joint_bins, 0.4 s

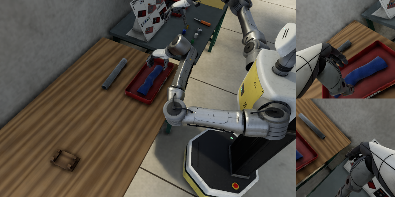R joints 27 95 -2 100 -90 77 -162, 537 -468 1069, 0 0 -100, 100 0 0, 104, tips 9 -10 133, 25 112 135, 7 113 135, -11 113 131. L joints 77 13 -58 104 42 -100 74, 594 -165 957, 1 -1 -100, -96 30 -1, 60, tips 12 -13 134, 25 -89 135, 6 -89 135, -12 -89 131. Torso joints 608. Base. Camera 534 756 1803, 7 -62 -78, -98 -17 5

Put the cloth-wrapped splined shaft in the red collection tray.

128 128 128 128 128 128 128 255 128 128 128 128 128 128 128 128 128 128 128 128 130 129 133 137 132 118 131 148 128 128 128 128 128 128 128 128 128 128 128 128 128 128 128 128
